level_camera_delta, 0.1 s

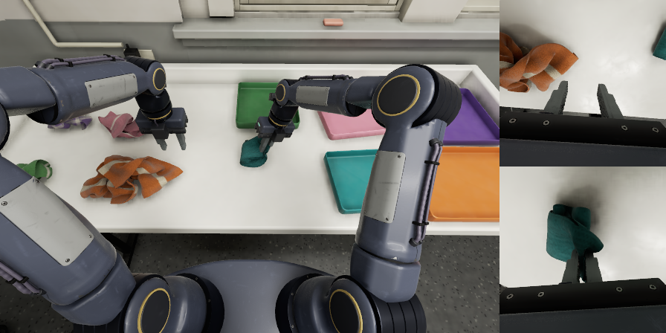R 50 623 491, -28 96 -7, 92 29 26, 8. L -215 519 419, 1 100 0, 100 -1 1, 44. Base. Head 0 56. Camera 681, 0 83 56, 100 0 0

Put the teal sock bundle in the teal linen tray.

R500498500500500500498 L500500500500500500500 B500500500 E500500
